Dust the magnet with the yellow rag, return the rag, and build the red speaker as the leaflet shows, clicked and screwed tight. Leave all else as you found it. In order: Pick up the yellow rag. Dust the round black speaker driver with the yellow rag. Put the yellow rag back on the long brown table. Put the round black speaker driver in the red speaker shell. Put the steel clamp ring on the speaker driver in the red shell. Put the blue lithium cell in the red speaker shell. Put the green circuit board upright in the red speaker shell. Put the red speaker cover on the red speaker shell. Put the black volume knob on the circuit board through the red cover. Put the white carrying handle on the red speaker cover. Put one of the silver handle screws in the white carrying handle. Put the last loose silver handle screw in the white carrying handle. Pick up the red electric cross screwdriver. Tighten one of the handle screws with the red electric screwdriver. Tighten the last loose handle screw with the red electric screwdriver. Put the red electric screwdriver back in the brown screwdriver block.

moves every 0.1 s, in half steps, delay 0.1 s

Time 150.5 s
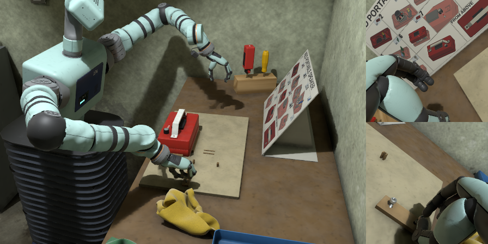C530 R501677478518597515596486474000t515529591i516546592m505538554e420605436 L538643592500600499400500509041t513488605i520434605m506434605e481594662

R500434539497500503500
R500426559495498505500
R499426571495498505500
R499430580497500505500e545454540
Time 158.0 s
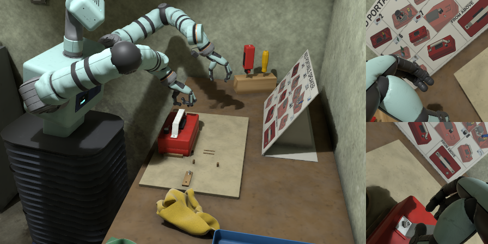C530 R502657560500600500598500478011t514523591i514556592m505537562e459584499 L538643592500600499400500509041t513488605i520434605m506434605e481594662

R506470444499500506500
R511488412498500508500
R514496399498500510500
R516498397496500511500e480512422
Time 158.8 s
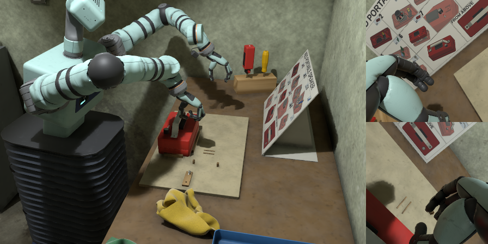C530 R507653523488599497597511478010t514523591i515556592m505537562e450583472 L538643592500600499400500510041t513488605i520434605m506434605e481595662

R503530402496500511500
R502536404496502511500
R501540408497502512500
R500540414497500512500
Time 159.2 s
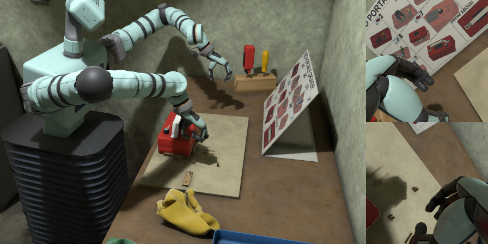C530 R508661501479598494595520478010t514523591i515556592m505537562e445587460 L538643592500600499400500509041t513488605i520434605m506434605e481595662

R495542436496500507500
R490546461497500503500
R488542481
R487534493
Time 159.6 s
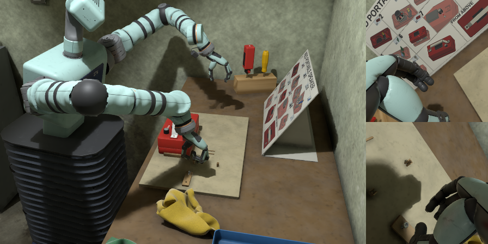C530 R507671489473596493594525477010t514523591i515556592m505537562e442593454 L538643592500600499400500509041t513488605i520434605m506434605e481595662

R492518498
hold
hold
hold
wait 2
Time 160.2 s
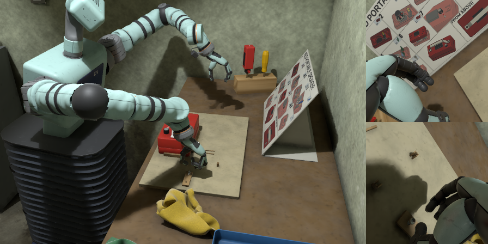C530 R506675488473596493594524477010t514523591i515556592m505537562e442596454 L538643592500600499400500509041t513488605i520434605m506434605e481595662

hold
R498498502
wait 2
R498496500
R498498500
R496510499
R494520499
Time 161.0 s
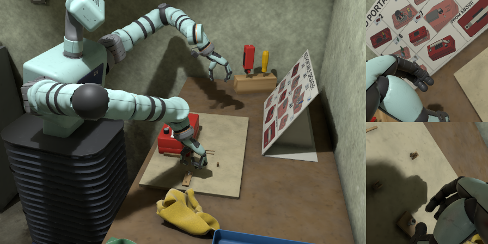C530 R506675489473596493594524477010t514523591i515556592m505537562e443596454 L538643592500600499400500509041t513488605i520434605m506434605e481595662

R492522498
R493518496
R495508497
R496500499
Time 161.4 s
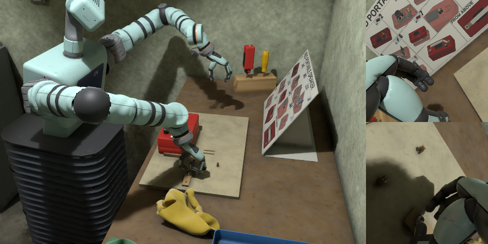C530 R505680488473596492594524478010t514523591i515556592m505537562e443598453 L538643592500600499400500509041t513488605i520434605m506434605e481595662

hold
hold
Rt501504500i501495500
hold
Ri500495500
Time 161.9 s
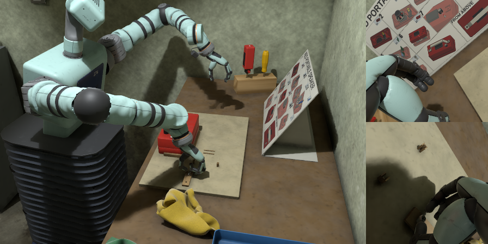C530 R505680488473596493594524477007t514525591i515553592m505537562e443598453 L538643592500600499400500509041t513488605i520434605m506434605e481595662

Rt500502500i500495500
Rt500502500i501495500
Rt500502500i501495500
Rt500503500i501495500
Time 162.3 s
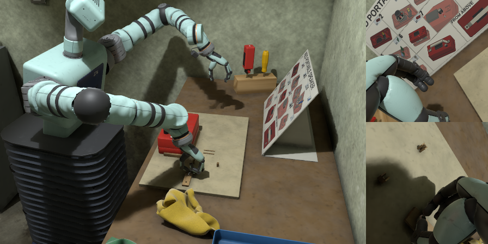C530 R505680488473596493594524477001t515528591i516547592m506537562e443598453 L538643592500600499400500509041t513488605i520434605m506434605e481595662

Rt500499500i500499500
Rt500501498i500498498
Rt500503497i500497497m500500497
Rt500503498
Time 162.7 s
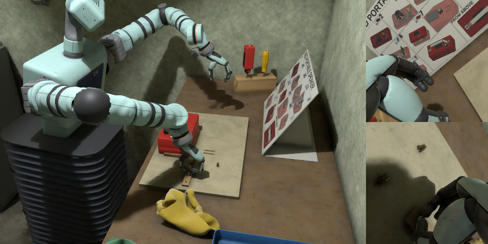C530 R505680488473596493594524477000t515528590i516545591m506537562e443598453 L538643592500600499400500509041t513488605i520434605m506434605e481595662

Rt501505499i501496499
Rm500500497
hold
Rt500504498i500496498m500500497
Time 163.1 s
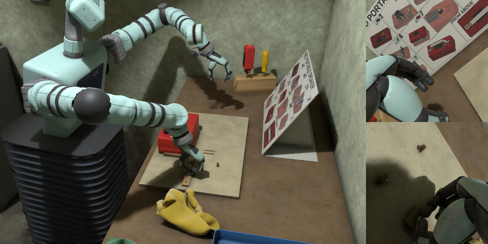C530 R505680488473596493594524477000t515528591i516545592m506537558e443598453 L538643592500600499400500509041t513488605i520434605m506434605e481595662

R498494500
R500486500
R502474502m500501498
R503464503501498496500
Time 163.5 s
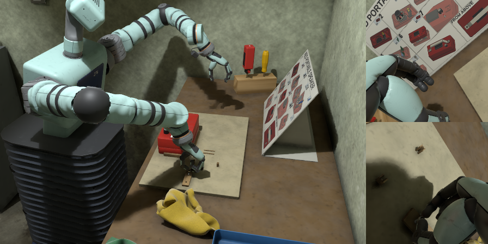C530 R505679488473596493594524477000t515528591i516545592m506537556e443598453 L538643592500600499400500509041t513488605i520434605m506434605e481595662

R496452518502494492500
R483442541504492489500
R473436560505490485500
R467436569505490485500
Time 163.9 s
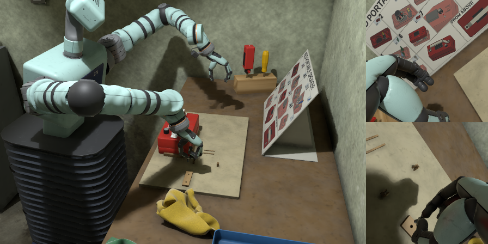C530 R504668495481598494597518482001t515528591i516545592m506538554e440593453 L538643592500600499400500509041t513488605i520434605m506434605e481595662

R463444576505490485500
R462462584508488483500
R462480580507488485500
R468492571507490487500
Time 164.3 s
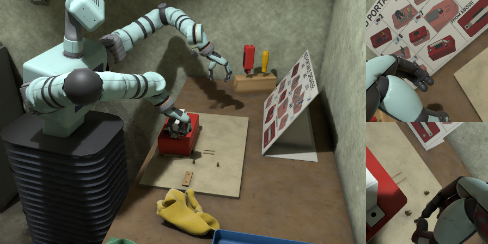C530 R496658512494600497599506491000t515528591i516545592m506538554e439586455 L538643592500600499400500509041t513488605i520434605m506434605e481595662

R477506550506494491500
R487520522503496495500
R495520505
hold
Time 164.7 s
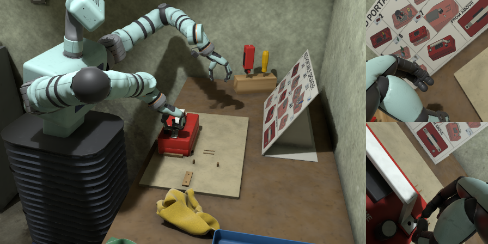C530 R493661521500600499600500496000t515528591i516545592m506538554e443587458 L538643592500600499400500509041t513488605i520434605m506434605e481595662

R498500500502500500500
hold
hold
R498498498499500504500
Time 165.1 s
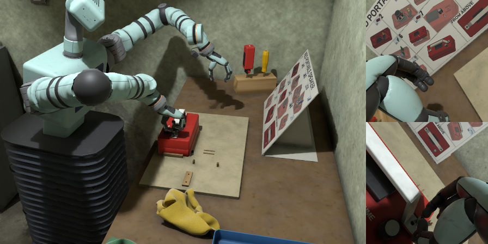C530 R493662521500600500600500496000t515528591i516545592m506538554e443588458 L538643592500600499400500509041t513488605i520434605m506434605e481595662

R500498498499500512500
R502498500501500516500
R502500500501500516500
R500500500499500512500
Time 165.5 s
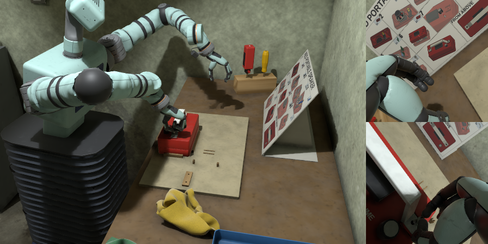C530 R493662521491600500599509496000t515528591i516545592m506538554e444588459 L538643592500600499400500509041t513488605i520434605m506434605e481595662

R498500500501500506500
R498500500
R496502499
R496502499
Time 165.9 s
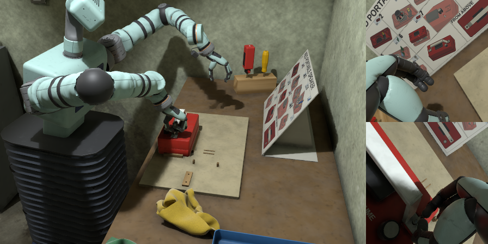C530 R493663521486599500599514496000t515528591i516544592m506538554e445588460 L538643592500600499400500509041t513488605i520434605m506434605e481595662

R498502500
R498504500
R496504499
hold
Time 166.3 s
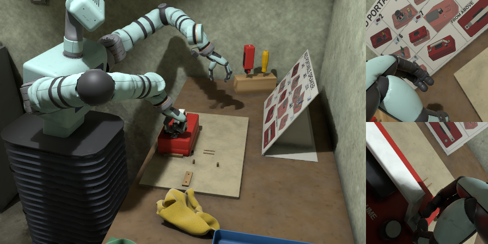C530 R493664521486599500599514496000t515528591i516544592m506538554e445589460 L538643592500600499400500509041t513488605i520434605m506434605e481595662

hold
R498498500
hold
hold
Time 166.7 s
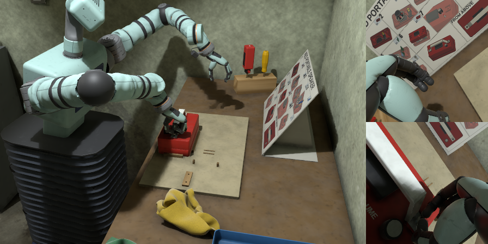C530 R493664522486599500599514496000t515528591i516544592m506538554e445589460 L538643592500600499400500509041t513488605i520434605m506434605e481595662

Rt500502499i500498499
Rt501500500i500499500
Rt500499500i500501500
Rt500498500i500502500
Rt500497500i500503500
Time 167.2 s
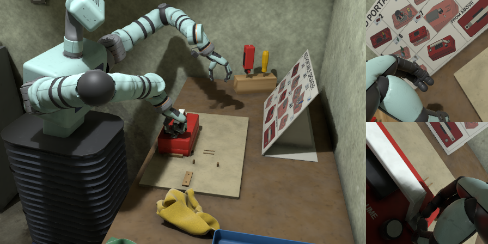C530 R493664522486599500599514496001t515528591i516544592m506538554e445589460 L538643592500600499400500509041t513488605i520434605m506434605e481595662

Rt500493501i499510500m500499503
Rt500495501m500500505
Rt500499500m500500505
Rt500501499m500500505
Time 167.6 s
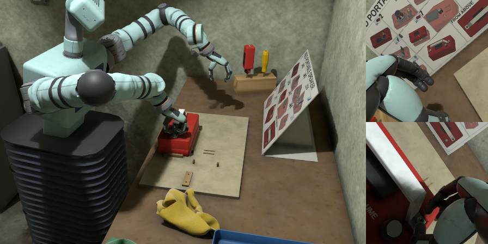C530 R493664522486599500599514496010t515522592i515553592m506537557e445589460 L538643592500600499400500509041t513488605i520434605m506434605e481595662

hold
Rm500499502
hold
hold
R496480499500500492500
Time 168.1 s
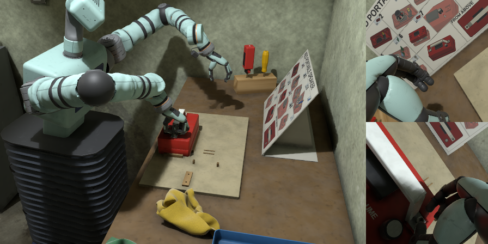C530 R493664522486599500599514496010t515523591i515555592m506537562e445589460 L538643592500600499400500509041t513488605i520434605m506434605e481595662

R494466501500500482500
R494466501500500480500
R496472499499502485500
R498484500500502492500
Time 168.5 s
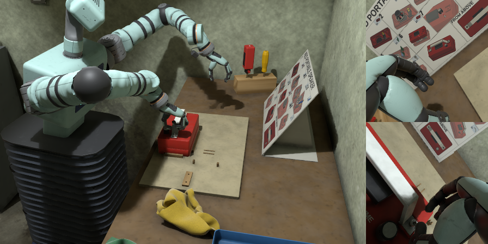C530 R493659522497600500600503496009t515523591i515555592m506536562e443587459 L538643592500600499400500509041t513488605i520434605m506434605e481595662

R498494500
hold
hold
hold
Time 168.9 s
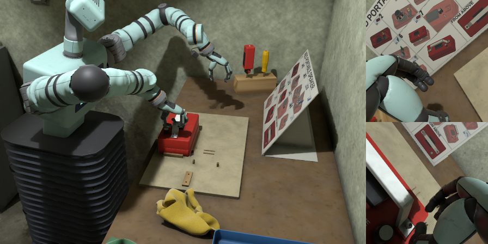C530 R493657522500600500600500495009t515523591i515555592m506536562e442586459 L538643592500600499400500509041t513488605i520434605m506434605e481595662

hold
R495480485t499495500i499505499 L508478520500498500500t500505500i500494500m500494500
R495462466t498490500i498511499 L522460542500496500500t500511500i500489500m500489500
R492466443500506500500t498486502i498515502 L531446554500494498500t500513500i500487500m500487500
R487476419500510500500t499486508i499516508 L538440563502492498500
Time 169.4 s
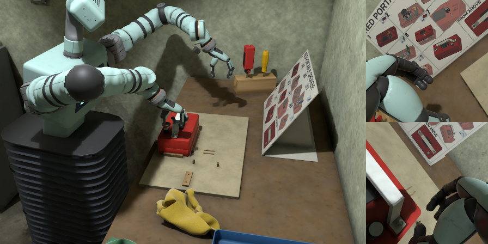C530 R493654518500600500600500495017t514519591i514560591m506536562e438584456 L540639596500600499400500508051t513492605i520428605m506429605e479594664

R485482407500512500500t500489507 L541438568502492500500
R486486403500512502500 L542438570500492500500i500499500
R487488401498512502500t500496501 L545446575500492498500
R487486401498512500500 L548456580500490498500e498494500
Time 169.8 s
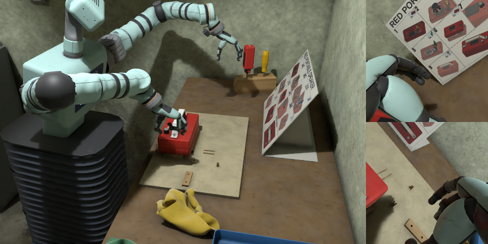C530 R490650499500600501599500487039t513504598i513576599m506536562e423585444 L550626612500600499400500502069t513502605i520420605m506420605e475593667

R486484403500512500500 L549470584500490500500e503496497
R486484403500514500500 L549482586502490498500e508500493
R487484401498514500500 L551490587502490498500
R486482403498512502500 L553494585500492498500
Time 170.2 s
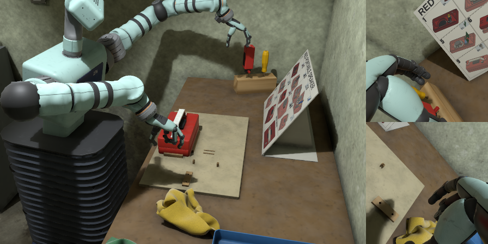C530 R488647477500600501597500477041t513502598i513576599m506536562e407587437 L561619630500600499400499495069t513502605i520420605m506420605e475592667

R489484410500512502500 L551494578500492498500
R489488420500510500500 L544494573502492498500
R490490441498508500500 L533494556503494497500
R492492461498506500500 L521496537503496497500
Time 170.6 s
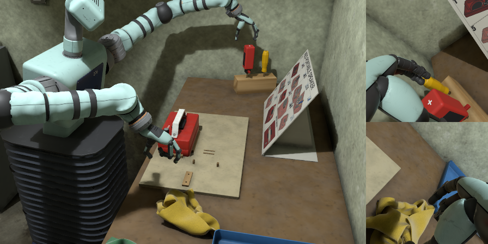C530 R486644457500600501595501469041t513502598i513576599m506536562e395590434 L573618648499600499401499489069t513502605i520420605m506420605e480593663

R496494481 L510498519
hold
L498496500
L498496500500498500500
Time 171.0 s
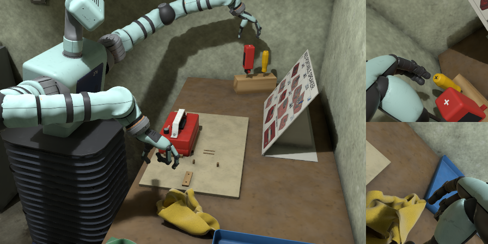C530 R485644451500600500594500467041t513502598i513576599m506536562e393591434 L576618653500600500401500488069t513502605i520420605m506420605e482594662

hold
hold
L502516502
L507538508
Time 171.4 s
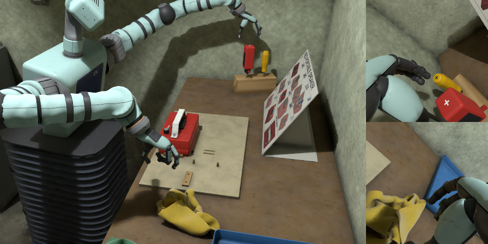C530 R485644451500600500594500467041t513502598i513576599m506536562e393591434 L576618653500600500401500487069t513502605i520420605m506420605e482594661

L507548508
L505548505
L502544502
L498542502
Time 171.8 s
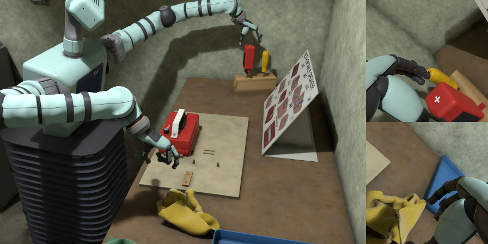C530 R485644451500600500594500467041t513502598i513576599m506536562e393591434 L578629655500600500401500487069t513502605i520420605m506420605e482598663

L496544501
L496544499
L498536500
L498526500
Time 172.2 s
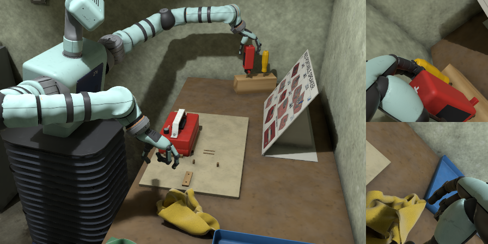C530 R485643451500600500594500467041t513502598i513576599m506536562e393591434 L578639655500600500401500487069t513502605i520420605m506420605e481601665

L498512500
hold
L496498499
hold
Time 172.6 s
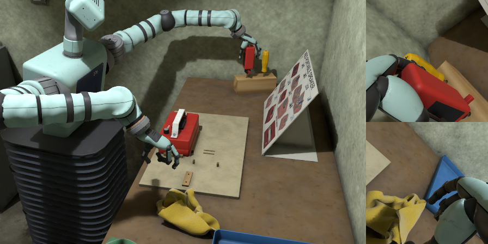C530 R485644451500600500594500467041t513502598i513576599m506536562e393591434 L578643655500600500401500487069t513502605i520420605m506420605e481602665

Lt500498500i500502500m500503500
Lt500496500i500504500m500505500
Lt500496500i500504500
Lt500496500i500504500m500505500
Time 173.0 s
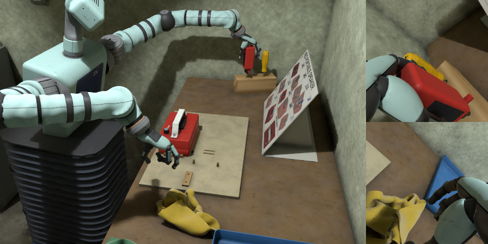C530 R485644451500600500594500467041t513502598i513576599m506536562e393591434 L578643655500600500401500487065t513500605i520422605m506423605e481602665

Lt500496500i500504500m500505500
Lt500496500i500504500m500505500
Lt500496500i500504500m500505500
Lt500496500i500505500m500505500
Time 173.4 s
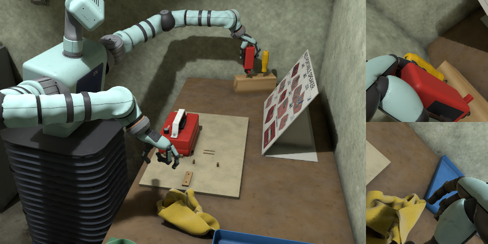C530 R485644451500600500594500467041t513502598i513576599m506536562e393591434 L578643655500600500401500487055t513495605i520427605m506429605e481602665

Li500505500m500505500
Lt500496500i500505500m500505500
Li500505500m500505500
Lt500496500i500505500m500505500
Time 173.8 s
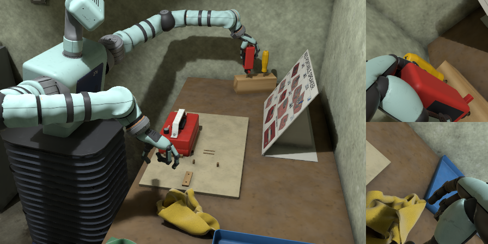C530 R485644451500600500594500467041t513502598i513576599m506536562e393591434 L578643655500600500401500487045t513491605i520433605m506435605e481602665

Lt500501500i500505500m499500500
Li500502500m500499500
Lt500493499i500503499m500504498
Lt501484498i500506499m500508498
Lt501479496i499509498m499510497
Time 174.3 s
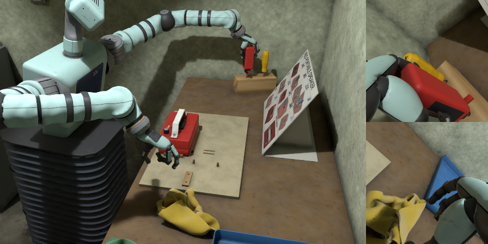C530 R485644451500600500594500467041t513502598i513576599m506536562e393591434 L578643655500600500401500487039t513488604i520437605m506437605e481602665

L496492499t501482497
L496472499t501481496i499511498m500512497
L496448499e505480487
L496436499m500511497
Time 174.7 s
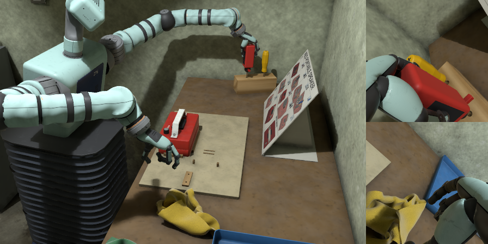C530 R485644451500600500594500467041t513502598i513576599m506536562e393591434 L578640655500600500401500487037t513487604i520438605m506438605e481602665

L494432499
L494434499
L496436499
L497432495
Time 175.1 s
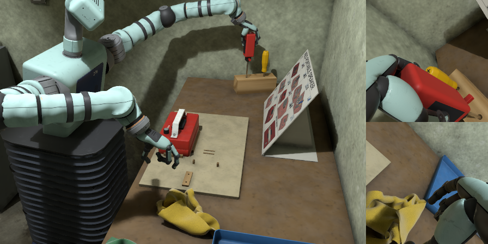C530 R485643451500600500594500467041t513502598i513576599m506536562e393591434 L578627655500600500401500487037t513487604i520438605m506438605e482597663

L492432488500502500500
L470450461500510500500
L450470430500516498500
L438480415500518500500
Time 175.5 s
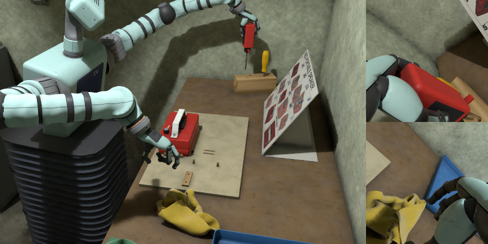C530 R485644451500600500594500467041t513502598i513576599m506536562e393591434 L574616649500600500400500492037t513487604i520438605m506438605e482593661

L435488410500518502500
L438490409500520500500
L438488409500520502500
L436488408500520502500e494486499
